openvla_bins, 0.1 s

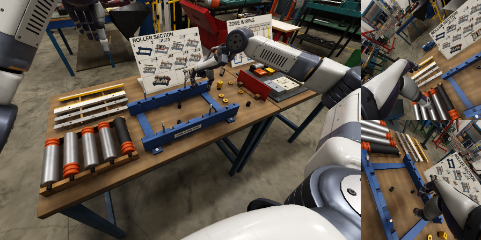R 88 -142 653, 1 69 73, -89 -33 32, 34, tips 15 22 125, 23 71 125, 6 71 126, -10 41 66, -21 39 60. L -215 -217 429, 0 69 72, 46 64 -61, 96, tips 15 12 123, 21 -106 124, 4 -106 125, -13 -107 122, -28 -104 102. Base. Camera 552, 0 -69 -72

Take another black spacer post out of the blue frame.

113 135 122 126 121 121 90 128 128 128 128 128 128 128 128 128 128 128 128 128 128 128 128 128 128 128 128 128 255 128 128 128 128 128 128 128 128 128 128 128 128 128 128 128 128 128 128
